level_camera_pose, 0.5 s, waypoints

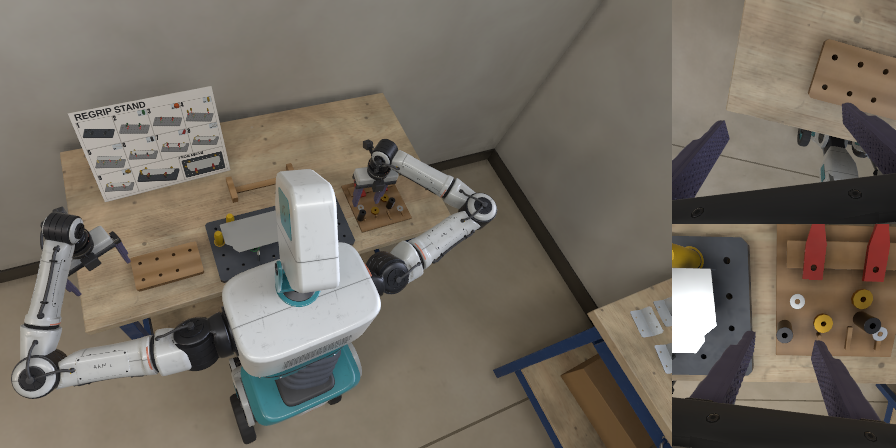R 285 1225 780, 0 100 0, 97 0 24, 64. L -444 1159 446, 0 100 1, 71 0 70, 128. Base. Camera 1328, 13 87 48, 99 -15 0
R571806445500600500597500524064 L389790361500600501571500570128 B500500500

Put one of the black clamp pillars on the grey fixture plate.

R572826444500600500597500524038
